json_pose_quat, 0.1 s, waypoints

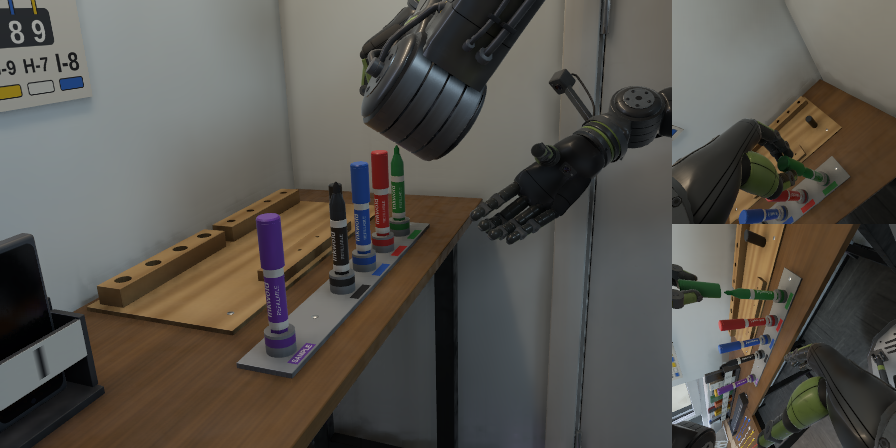R 233 113 843, -6 100 8, 61 10 -79, 96, tips 15 -12 123, 21 106 124, 4 106 125, -13 107 122, -28 104 102. L 410 110 926, 0 0 -100, -97 -23 0, 14, tips 16 -33 124, 24 -62 125, 6 -61 125, -10 -43 56, -22 -42 51. Camera -161 775 1045, 70 -65 -30, -70 -71 -6
{"right": {"position": [0.233, 0.113, 0.843], "rotation": [0.701, -0.636, -0.239, -0.217], "gripper": 0.096, "thumb": [0.015, -0.012, 0.123], "index": [0.021, 0.106, 0.124], "middle": [0.004, 0.106, 0.125], "ring": [-0.013, 0.107, 0.122], "little": [-0.028, 0.104, 0.102]}, "left": {"position": [0.410, 0.110, 0.926], "rotation": [0.002, 0.785, -0.619, -0.001], "gripper": 0.014, "thumb": [0.016, -0.033, 0.124], "index": [0.024, -0.062, 0.125], "middle": [0.006, -0.061, 0.125], "ring": [-0.010, -0.043, 0.056], "little": [-0.022, -0.042, 0.051]}}

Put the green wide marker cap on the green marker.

{"right": {"position": [0.233, 0.114, 0.843], "rotation": [0.700, -0.636, -0.242, -0.218]}, "left": {"position": [0.410, 0.112, 0.921], "gripper": 0.000, "thumb": [0.018, -0.049, 0.119], "index": [0.022, -0.053, 0.122], "middle": [0.006, -0.054, 0.122], "ring": [-0.010, -0.044, 0.056], "little": [-0.021, -0.042, 0.051]}}
